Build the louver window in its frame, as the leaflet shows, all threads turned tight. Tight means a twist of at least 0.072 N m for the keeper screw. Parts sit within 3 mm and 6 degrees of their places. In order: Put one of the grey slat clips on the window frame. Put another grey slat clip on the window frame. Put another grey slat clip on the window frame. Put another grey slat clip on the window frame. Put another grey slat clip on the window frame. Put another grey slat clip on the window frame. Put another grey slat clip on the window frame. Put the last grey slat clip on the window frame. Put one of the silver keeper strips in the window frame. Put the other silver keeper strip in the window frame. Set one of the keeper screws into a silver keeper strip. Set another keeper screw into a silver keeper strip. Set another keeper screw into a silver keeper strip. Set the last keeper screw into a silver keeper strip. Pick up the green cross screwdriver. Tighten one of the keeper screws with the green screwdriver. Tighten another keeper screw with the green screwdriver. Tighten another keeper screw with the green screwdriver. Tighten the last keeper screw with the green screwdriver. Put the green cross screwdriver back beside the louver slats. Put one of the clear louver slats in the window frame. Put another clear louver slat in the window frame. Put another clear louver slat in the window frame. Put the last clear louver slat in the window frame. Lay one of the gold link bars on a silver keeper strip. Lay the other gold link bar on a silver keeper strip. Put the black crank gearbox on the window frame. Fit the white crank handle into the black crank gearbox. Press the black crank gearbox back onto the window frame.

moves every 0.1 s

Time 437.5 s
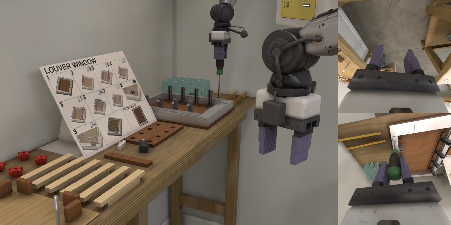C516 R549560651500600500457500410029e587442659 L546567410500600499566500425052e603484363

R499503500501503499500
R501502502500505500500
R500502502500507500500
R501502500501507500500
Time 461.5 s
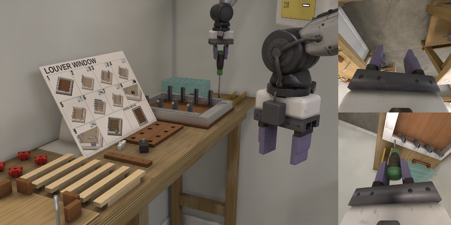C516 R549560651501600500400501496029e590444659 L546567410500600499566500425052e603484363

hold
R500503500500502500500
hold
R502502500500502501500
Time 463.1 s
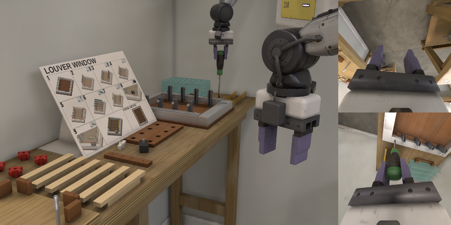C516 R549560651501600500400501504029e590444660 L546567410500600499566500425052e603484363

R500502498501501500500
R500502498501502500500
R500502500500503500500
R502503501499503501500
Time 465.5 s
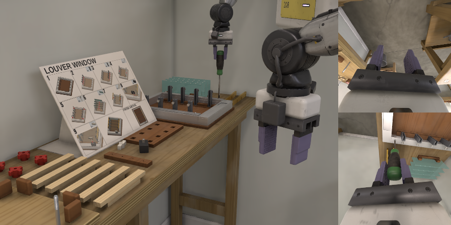C516 R549560651500600500402501518029e591444660 L546567410500600499566500425052e603484363

R500502500500502500500
R500502500500503500500
R500503500500503500500
R500503500500503500500
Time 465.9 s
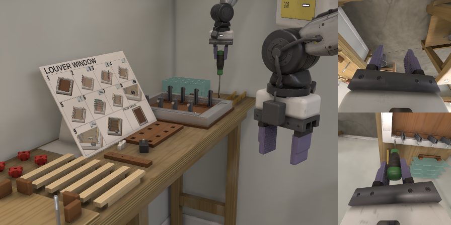C516 R549560651500600500402500521029e591444659 L546567410500600499566500425052e603484363

hold
R500502499
R500502498501501500500
R500502500500502500500
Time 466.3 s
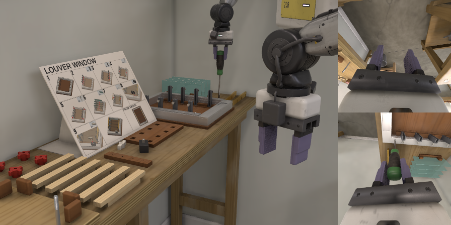C516 R549560651500600500402500522029e591444660 L546567410500600499566500425052e603484363

hold
hold
hold
hold
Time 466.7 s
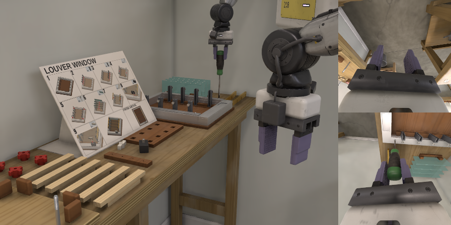C516 R549560651501600500403501523029e591444660 L546567410500600499566500425052e603484363

hold
hold
R500503498501502500500
R500503498501503500500
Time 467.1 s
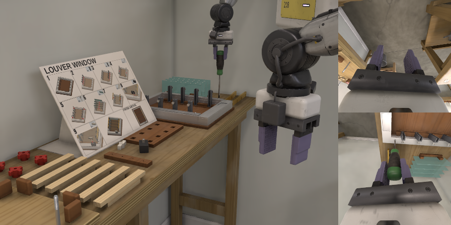C516 R549560651501600500403501524029e591444660 L546567410500600499566500425052e603484363

R500503500500504500500
R502502501499506501500
R501502499500506501500
R500502500500506500500
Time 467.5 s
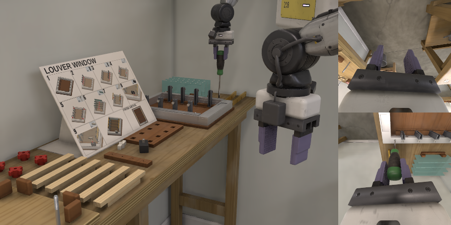C516 R549560651500600500405500531029e591444660 L546567410500600499566500425052e603484363

R498503500500506499500
R500503500500506500500
R501503498501506501500
R501502500500506501500
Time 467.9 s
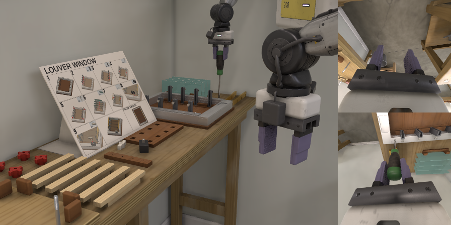C516 R549560651500600500408500538029e591444660 L546567410500600499566500425052e603484363

R500502500500506500500
R500502500500505500500
R500503500500504500500
R500503500500503500500
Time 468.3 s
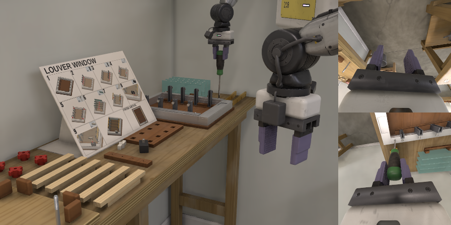C516 R549560651500600500410500544029e591445660 L546567410500600499566500425052e603484363

hold
R500502500500502500500
R500502500500503500500
R500502500500503500500
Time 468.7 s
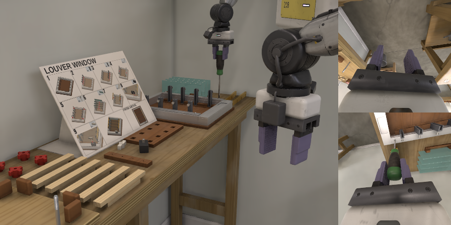C516 R549560651501600500411501546029e591445660 L546567410500600499566500425052e603484363

R501503500500504501500
R501503500500505501500
R500502498501504500500
R500502498501503500500
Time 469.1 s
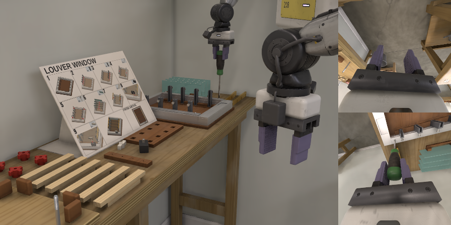C516 R549560651500600500414500551029e592445660 L546567410500600499566500425052e603484363

R500502500500502500500
R500503501499502500500
R500503500500503500500
R500502500500503500500
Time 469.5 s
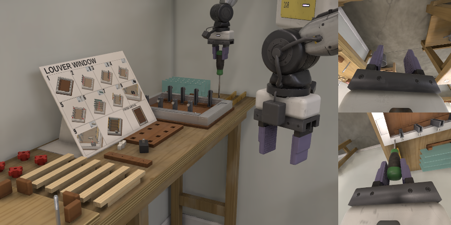C516 R549560651501600500415500553029e592445660 L546567410500600499566500425052e603484363

R500502500500504500500
R500503500500505500500
R501502500500504501500
R501502500500503501500
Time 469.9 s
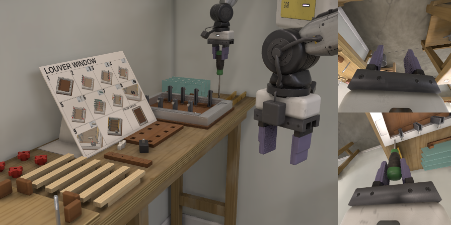C516 R549560651501600500418500557029e592445660 L546567410500600499566500425052e603484363

R500503500500502500500
R500502500500502500500
R500502500500503500500
hold
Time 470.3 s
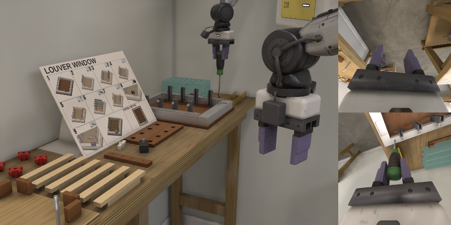C516 R549560651500600500420500560029e592445660 L546567410500600499566500425052e603484363

R500503498501502500500
R500503498501503500500
R500502500500503500500
hold
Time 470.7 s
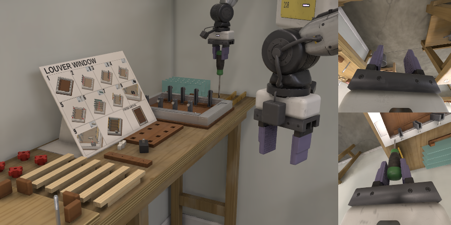C516 R549560651501600501421500562029e592445660 L546567410500600499566500425052e603484363

R500503500500502500500
R500503500500503500500
R500502500500505500500
R500502500500506500500
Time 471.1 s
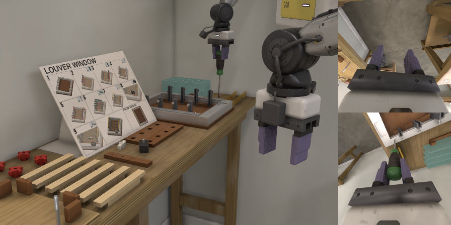C516 R549560651501600500424500565029e592445660 L546567410500600499566500425052e603484363

R500502500500506500500
R500503500500506500500
R500502500500506500500
R500502500500505500500
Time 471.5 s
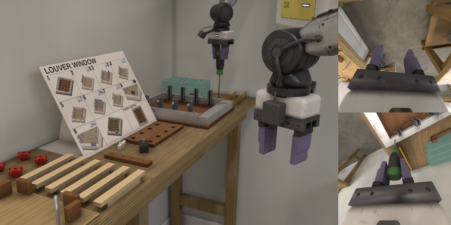C516 R549560651501600500429501571029e592445660 L546567410500600499566500425052e603484363

R501502500500504501500
R501503500500503501500
R500502498501503500500
hold
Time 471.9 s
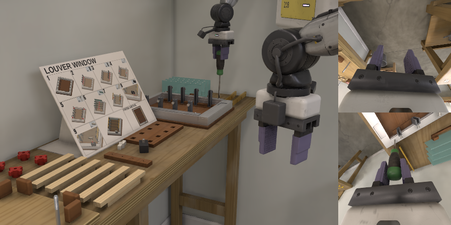C516 R549560651501600500432500573029e592445660 L546567410500600499566500425052e603484363

R500502500500502500500
R500503501499503500500
hold
R500502500500502500500
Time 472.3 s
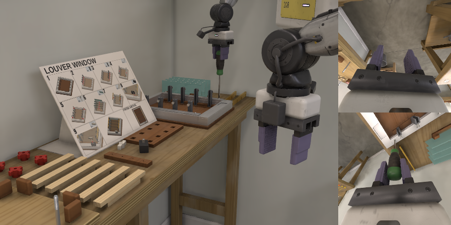C516 R549560651501600500434501575029e592445660 L546567410500600499566500425052e603484363

R500502500500503500500
hold
R500503500500502500500
R501503500500503501500
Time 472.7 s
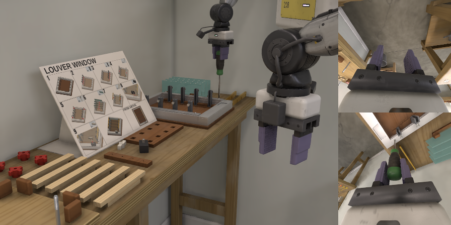C516 R549560651501600500436501577029e592446660 L546567410500600499566500425052e603484363

hold
R500502498501502500500
R500502498501502500500
R500502500500503500500
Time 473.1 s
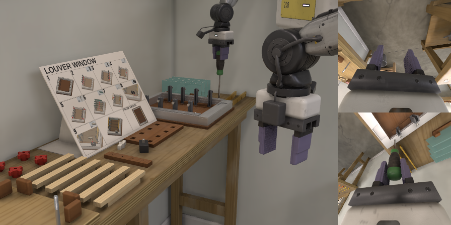C516 R549560651501600501438500578029e593445660 L546567410500600499566500425052e603484363

hold
R500503500500503500500
R500503500500505500500
R500502500500505500500
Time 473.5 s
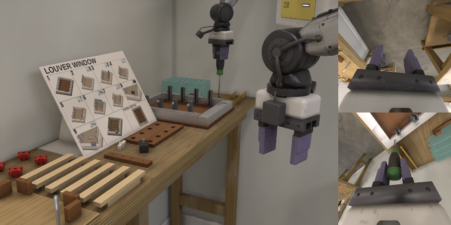C516 R549560651501600500441500581029e593446660 L546567410500600499566500425052e603484363

R500502500500505500500
hold
hold
R500497500
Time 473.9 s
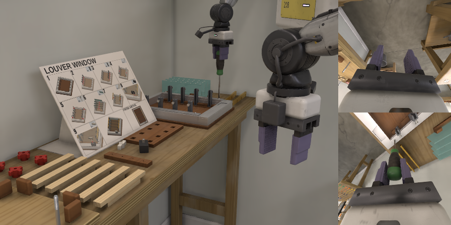C516 R549560651501600500444500583029e593446660 L546567410500600499566500425052e603484363

R500491500500500500500
R500484500500495500500
R500479500500490500500
R500480500500486500500
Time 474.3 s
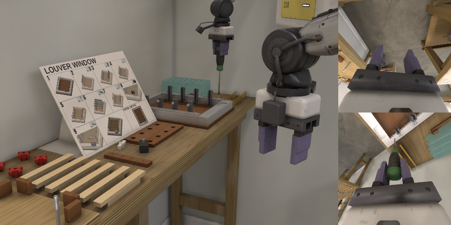C516 R549554651501600501438500579029e595441658 L546567410500600499566500425052e603484363

R499480499500483500500
R497482501500482500500
R496487503500481500500
R492493506499481500500
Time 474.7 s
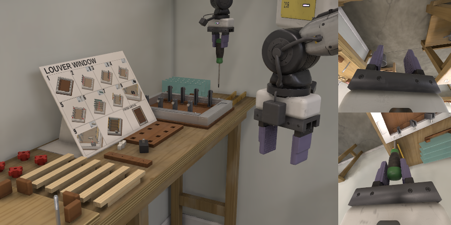C516 R548547651501600501420500560029e598436655 L546567410500600499566500425052e603484363

R489498507499481500500
R488500506500481500500
R489500505501481500500
R489500506500481500500
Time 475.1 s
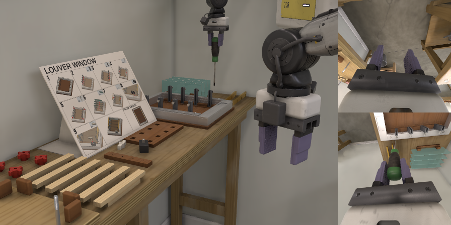C516 R544547653501600500408500538029e596439656 L546567410500600499566500425052e603484363

R489500506500481500500
R489500506500481500500
R489500506500481500500
R488500506500481500500
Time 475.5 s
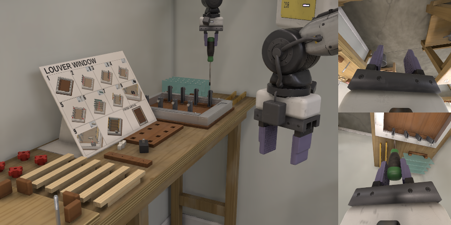C516 R538547656501600500400501507029e595442658 L546567410500600499566500425052e603484363

R487501506500481500500
R488501506500481500500
R488500506500481500500
R489500507500481500500
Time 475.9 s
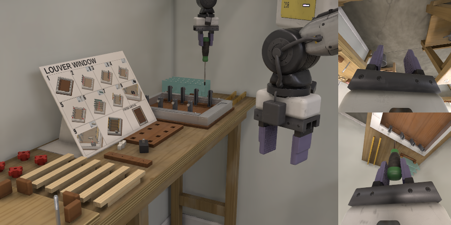C516 R533547659501600500402501479029e593445660 L546567410500600499566500425052e603484363

R489500508500481500500
R490499507500481501500
R488499505500481500500
R489500505500481500500
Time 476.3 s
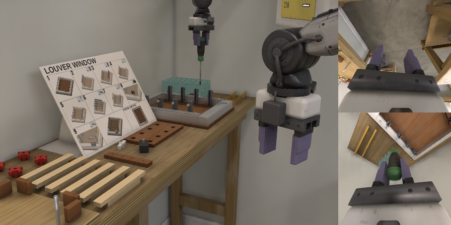C516 R529547661500600500412500452029e591449661 L546567410500600499566500425052e603484363

R489500506500481500500
R489500506500481500500
R488500507500481500500
R488500506500481500500
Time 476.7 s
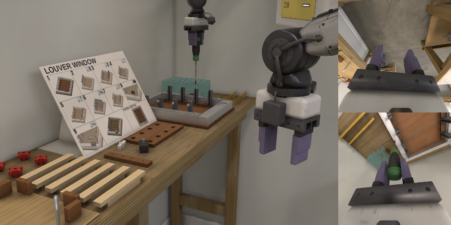C516 R524547664500600500429500429029e589452663 L546567410500600499566500425052e603484363

R489500506500481500500
R489500506500481500500
R491499505500482501500
R495499502501489501500
